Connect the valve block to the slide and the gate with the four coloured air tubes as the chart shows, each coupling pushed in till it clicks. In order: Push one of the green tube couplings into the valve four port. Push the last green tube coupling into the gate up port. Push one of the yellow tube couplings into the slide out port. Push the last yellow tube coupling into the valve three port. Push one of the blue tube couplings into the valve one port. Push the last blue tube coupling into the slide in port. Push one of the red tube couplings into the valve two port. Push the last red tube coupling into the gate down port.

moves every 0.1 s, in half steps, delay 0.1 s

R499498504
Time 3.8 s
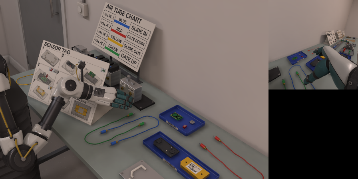C533 R490706530548573548587467464096t515488623i521606624m504606625r487607622l472604602e404727467

R499504504
R497518504e504512490
R497536504e506530487
R499552504e507542485
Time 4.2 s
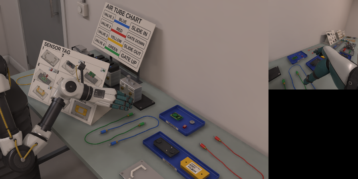C533 R490709530548573548587467464096t515488623i521606624m504606625r487607622l472604602e403728467

R501552504e503540484
R499546504e505536485
R497542504e509534483
R497536504e516530478
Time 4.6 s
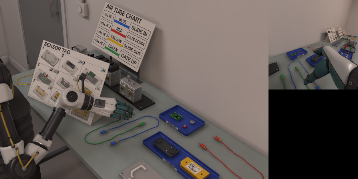C533 R491721530548574548587467464096t515488623i521606624m504606625r487607622l472604602e403739465

R498524502e524522476
hold
hold
R497492504
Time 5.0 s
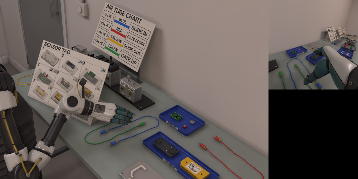C533 R491724530548573548587467463096t515488623i521606624m504606625r487607622l472604602e407743462

hold
hold
hold
hold
Ri501500500r500492501l500499501
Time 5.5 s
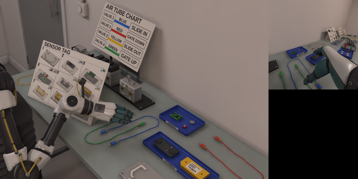C533 R490724530548573548587467464096t515488623i521606624m504606625r487607622l472604602e406742462

Ri502500500m501500500r500462496l502480507
Rm502500500r502437471l505448498
Ri502500500r502446450l507437471
Rr502472451l505458452
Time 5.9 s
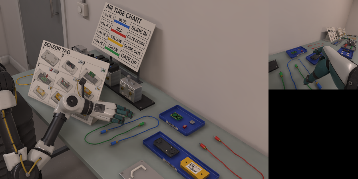C533 R490724530548573548587467464096t515488623i523605624m505606625r488554607l475567607e406742462

R499498504r501495472
Rl501500484
Rr500501497l501500498
Rl500500498
R501498504498498498500r500500499l500500498
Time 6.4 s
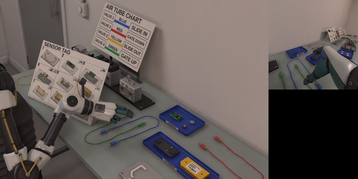C533 R491724530548573548587467464096t515488623i524605624m506606625r490540567l479539562e406742462

R505498505494496497500
R510500504491494494500l500500499
R513500504487490492500
R517502505484486489500
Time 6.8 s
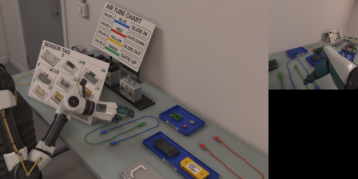C533 R492725530549574546587463468096t515488623i524605624m506606625r490540566l478539560e407741461

R521502506478482488500
R525504506476480486500
R527506507472476483500
R529508507470474483500
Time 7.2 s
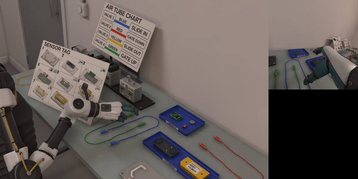C533 R498726531550577540586449489096t515488623i524605624m506606625r490540566l478539560e412732451

R529508507467470482500
R529510507465466482500
R529512507463464481500
R529514507460462483500
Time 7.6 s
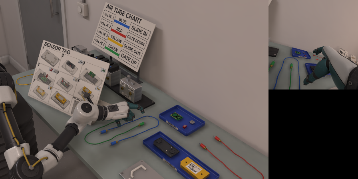C533 R504729531552579533577440522096t515488623i524605624m506606625r490540566l478539560e418718443

R528514505458458483500
R526514504458456483500
R522512502458454485500e541404483
R520510499458452485500e544400491
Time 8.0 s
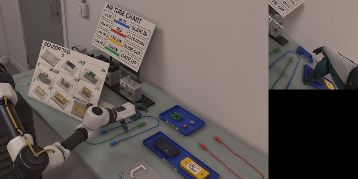C533 R509732531553581526560443556096t515488623i524605624m506606625r490540566l478539560e424706439

R516510499458450487500
R513508498459452489500
R511504498461452491500
R509498497461450493500
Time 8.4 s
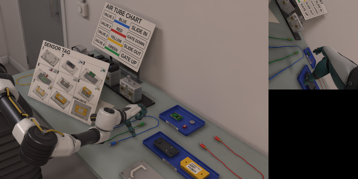C533 R513734530553582519525463589096t515488623i524605624m506606625r490540566l478539560e435681440

R505496495462450496500
R501492496464452496500
R498488498466454498500
R498484500468456499500
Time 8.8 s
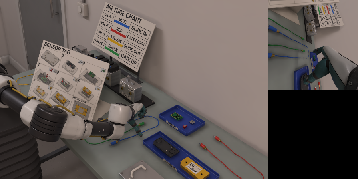C533 R514734529550585516491487599096t515488623i524605624m506606625r490540566l478539560e442664448

R496482501471458501500
R493482503473460502500
R491480505475464502500
R491480507479468503500
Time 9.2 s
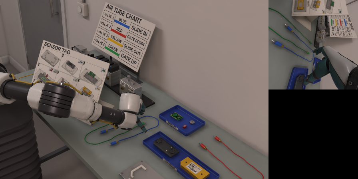C533 R513731529546588513463506593096t515488623i524605624m506606625r490540566l478539560e447652458

R491480507481472505500
R491482507483476503500
R493484507487480502500
R493486507489484502500
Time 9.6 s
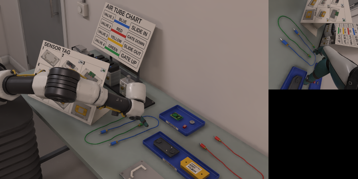C533 R512728531542590510447516583096t515488623i524605624m506606625r490540566l478539560e449646466

R493488505491488503500
R495492503496492501500
R496494501
hold
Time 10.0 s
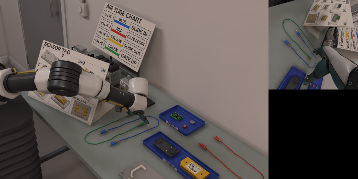C533 R512727531541591509441518579096t515488623i524605624m506606625r490540566l478539560e450644469

hold
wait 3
R494494501
hold
hold
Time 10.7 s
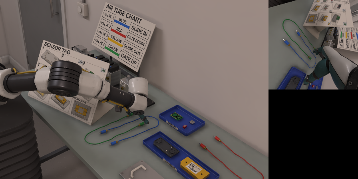C533 R511727531540591509441518579096t515488623i524605624m506606625r490540566l478539560e450644469

hold
B500500502
B499499510
B497498523
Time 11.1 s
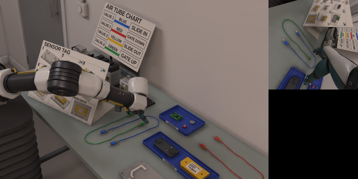C533 R511727532540591510441518579096t515488623i524605624m506606625r490540566l478539560e450644469

B495496537
B494495549
B493494559
B491493567
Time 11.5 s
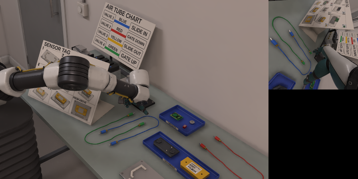C533 R509727552539591515430518570096t515488623i524605624m506606625r490540566l478539560e458644481

B491493572
B491492575
B491492575
B491493573
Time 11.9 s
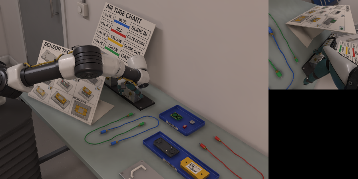C533 R502727578535591522418518555096t515488623i524605624m506606625r490540566l478539560e464644496

B492493568
B493494559
B494495549
B495497536
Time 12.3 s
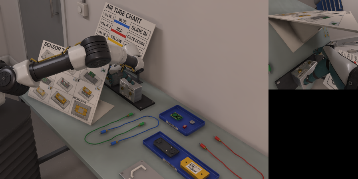C533 R489727604530591529409518537096t515488623i524605624m506606625r490540566l478539560e469644519

B497498524
hold
hold
hold
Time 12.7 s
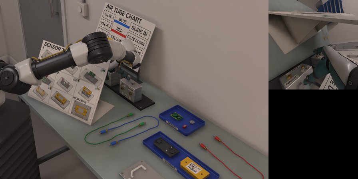C533 R485727609528591530407518533096t515488623i524605624m506606625r490540566l478539560e469644524

R499500494499490494500t500511501i500485501m500488500 B500500500
R500506490498478487500
R500510488497470483500t500513501i500487500m500488500
R500510488495468481500t500512500i500490500m500488500
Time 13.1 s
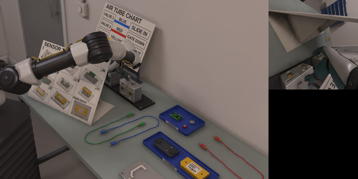C533 R486728608531589533405525521078t515499624i524590625m506594625r490540566l478539560e469643525

R502510486495466481500t500513500i500488500m500488500
R503508484495466481500t500512500i500488500m500488500
R503508484495466483500t500511500i500488500m500488500
R503508484495466483500t500511500i500488500m500488500
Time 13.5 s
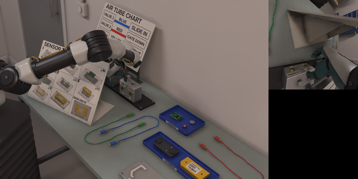C533 R487731606534586538407538497049t515514624i524576626m506580625r490540566l478539560e469643526

R505510485494466485500t500510500i500495500m500488500
R504508487492466485500t500509500i500495500m500495500
R504508487492466485500t500503500m500496500
R505508485492466485500t500503500
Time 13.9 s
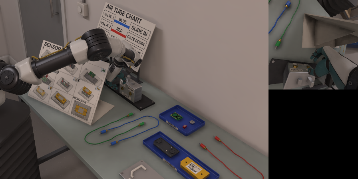C533 R489733603533584543416547473030t515524625i524568626m506570625r490540566l478539560e468642528

R505508485492466486500t500503499i500497499m500496499r500500499l501500499
R507506485492466486500t500501500i500499500m500499500r500500499
R507506485492464488500t500501500r501500500
R507504485490464488500i500501500r500500501
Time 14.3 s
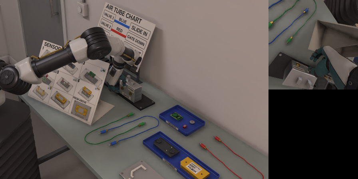C533 R490735601530583546428552454026t515526624i524567625m506567625r490540566l479539559e468642530

R507504483490464488500
R507504483490466488500
R507504483490466490500
R507504483488466490500
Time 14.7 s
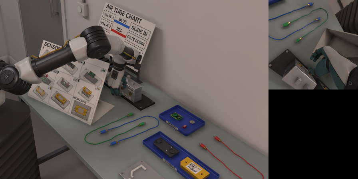C533 R492737597524584548449553432026t515526624i524567625m506567625r490540566l479539559e467641532

R509504483488464490500
R509504485487466492500
R507502485487466492500
R507500483485466491500
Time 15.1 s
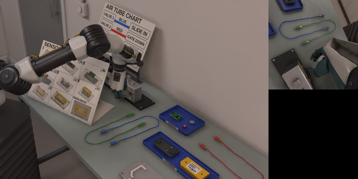C533 R494739594518587545472549417026t515526624i524567625m506567625r490540566l479539559e466641534

R509500481485464493500
R511500482485466493500
R511500482485466493500
R511498482483466493500
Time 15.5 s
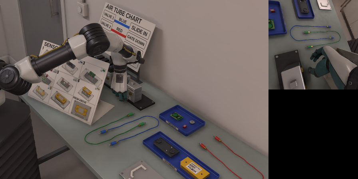C533 R497740590511591540496540409026t515526624i524567625m506567625r490540566l479539559e465641536

R511498482483466495500
R511496484483468495500
R511496484481468495500
R513496482480468497500
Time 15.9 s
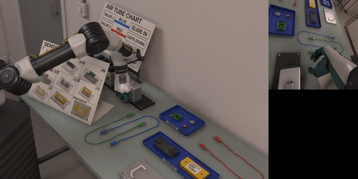C533 R499740587506595530520528406026t515526624i524567625m506567625r490540566l479539559e464640538

R513496482480468497500
R514494480480468497500
R515492482478468496500
R515492482478468498500
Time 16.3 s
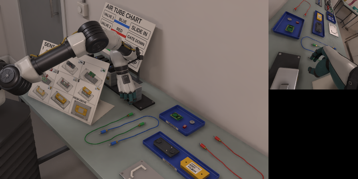C533 R503740582503599517542514410026t515526624i524567625m506567625r490540566l479539559e464640540

R513494482478470498500
R512502480478472498500
R503522480484480497500
R495540481490488498500
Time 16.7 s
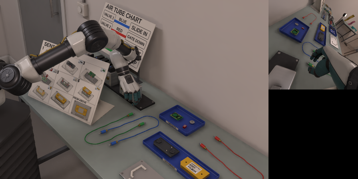C533 R506741579502600504557502418026t515526624i524567625m506567625r490540566l479539559e463641542

R492530488
hold
R496496499
hold
hold
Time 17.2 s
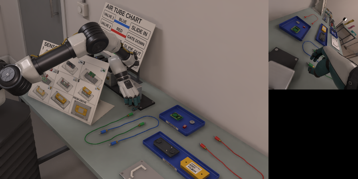C533 R505746577502600501560500420026t515526624i524567625m506567625r490540566l479539559e463643544

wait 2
R490512486
R484528473
R484532473
R489524482
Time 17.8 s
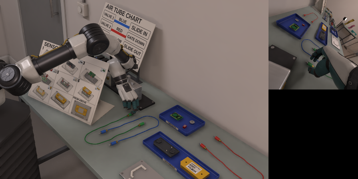C533 R503751573502600502560500420026t515526624i524567625m506567625r490540566l479539559e465645543

R493518493
R494516497
R496510499
hold
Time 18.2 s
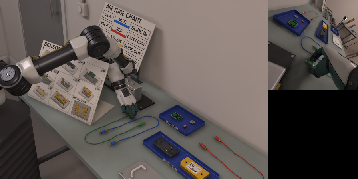C533 R502755572502600501560500420026t515526624i524567625m506567625r490540566l479539559e465647544

Rm501500500
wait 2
Rt500505500i500496500m500495500
hold
Rt500505500i500496500
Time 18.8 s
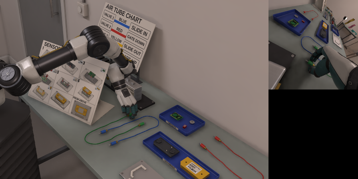C533 R502755572502600501560500420025t515526624i524567625m507566625r490540566l479539559e465647544

Rt500505500i500496500m500495500
Rt500505500i500496500m500495500
Rt500506500i500496500m500495500
R498498498t500506499i500495500m500495500
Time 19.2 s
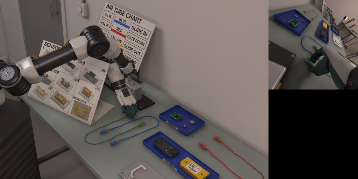C533 R502755573502600502560500420015t515531625i524561625m506560625r490540566l479539559e465647544

Rt500507499i500495500m500495500
Rt500503499i499500500m500499500
R498494500500502500500t501510497i499498499m499497498r500500499
R502478502500512500500t502517494i498495497m499495496r500500497l500500498
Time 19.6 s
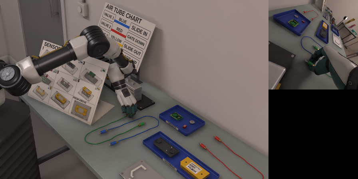C533 R502755572502600502560500420010t515532625i524558626m507556626r490540566l479539559e465647544

R505456505500520500500t502521492i498491496m499491495l501500497
R507438505500524500500t502519494r500500497
R510428502500522500500t502517494i499490497r500500497l501501497
R515418496500514500500r500500497
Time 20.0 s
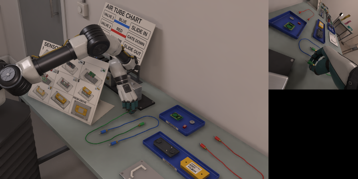C533 R504748573502600501550500413007t515536624i523559625m506557625r490540563l479539557e465645543

R518412489r500500497l500500498
R517416485t501517494r500500497l500500498
R513432484
R506460491r500501497l500501498
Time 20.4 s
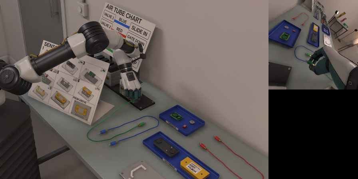C533 R508731572502600502545501411007t515535624i524558625m506557625r490540560l479539554e465639535

R501482496
hold
Rr500501499l500501499
hold
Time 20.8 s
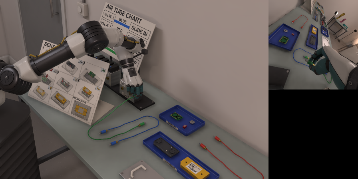C533 R509726571502600501545500411007t515535624i524558625m506557625r490541557l479540552e465637533

B500504505
Rt502517494r499501499l500501499 B502515518
B504530534
R486492508498500498500 B505544548
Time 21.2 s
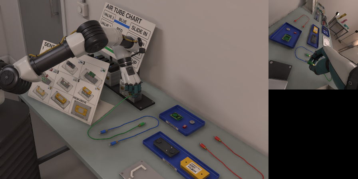C533 R505727577501600502548501412007t515535624i524558625m506557625r490542556l478542551e462637536

B505554559
R489494502 B505555561
B505550557
B504540546
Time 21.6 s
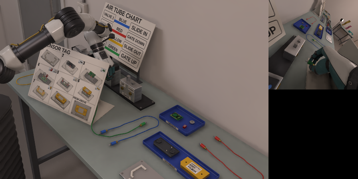C533 R465726616503600501563499423007t515535624i524558625m506557625r490542556l478542551e432637569

B503527531
hold
hold
hold
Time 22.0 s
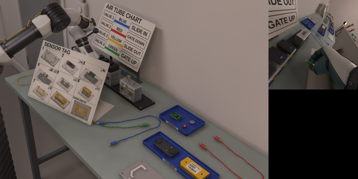C533 R455726625502600501567500426007t515535624i524558625m506557625r490542556l478542551e424637576

hold
hold
hold
hold
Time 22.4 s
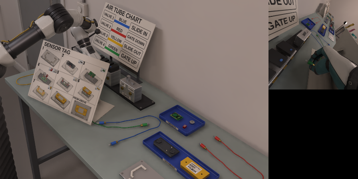C533 R456727625502600501567500426007t515535624i524558625m506557625r490542556l478542551e424637576

hold
hold
hold
hold
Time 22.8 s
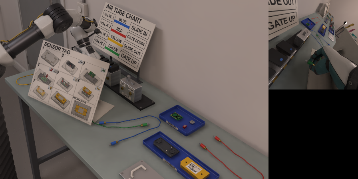C533 R456727625502600501567500426007t515535624i524558625m506557625r490542556l478542551e424637576

hold
R497518495500506500500
R497540491500512500500
R497554491500510502500i498490496r500501500
